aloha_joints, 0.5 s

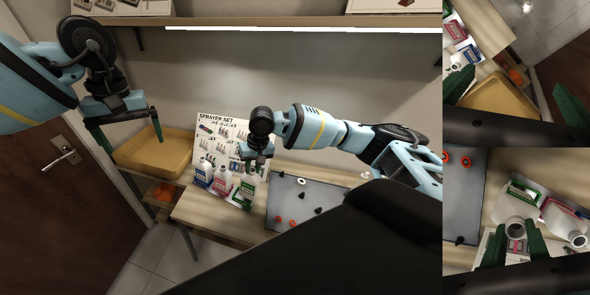R joints 88 57 -78 114 84 -94 69, 414 -279 212, -1 0 -100, 23 97 0, 26. L joints 109 16 -72 84 -84 111 -110, 467 61 404, 0 0 -100, 0 100 0, 110. Torso joints 504. Base. Camera 111 -31 638, 71 -29 -65, -37 -93 0
[1.898, 0.287, -1.253, 1.464, -1.472, 1.935, -1.924, 1.00, 1.528, 0.998, -1.361, 1.984, 1.469, -1.639, 1.201, 0.24, 0.504, 0.000, 0.000, 0.000]

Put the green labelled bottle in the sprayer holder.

[1.897, 0.288, -1.253, 1.464, -1.472, 1.934, -1.925, 1.00, 1.533, 0.950, -1.358, 1.958, 1.459, -1.640, 1.214, 0.00, 0.504, 0.000, 0.000, 0.000]
